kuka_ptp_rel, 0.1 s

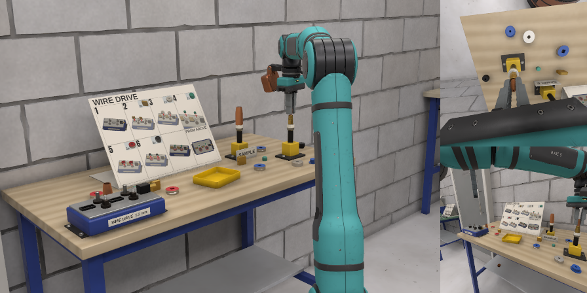R joints 25 12 82 0 86 -47, 715 -298 172, 0 1 -100, -37 93 0, 11. Camera -772 704 517, 87 -42 -26, -44 -90 -3

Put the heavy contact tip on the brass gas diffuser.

PTP_REL {A1 -0.01, A2 -0.02, A3 0.02, A4 -0.03, A5 -0.05, A6 10.89}
GRIP(0.0)
